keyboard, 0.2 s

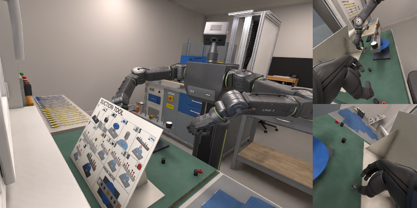R -124 399 728, 0 100 0, 33 0 -94, 21, tips 12 23 104, 20 57 105, 5 56 105, -8 34 55, -18 33 50. L 195 291 613, 5 96 26, 98 0 -22, 17, tips 14 -19 90, 14 -60 92, 5 -37 62, -8 -34 55, -18 -33 50. Base. Camera 1273, 2 27 96, 100 -8 0

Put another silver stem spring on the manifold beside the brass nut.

R> f9
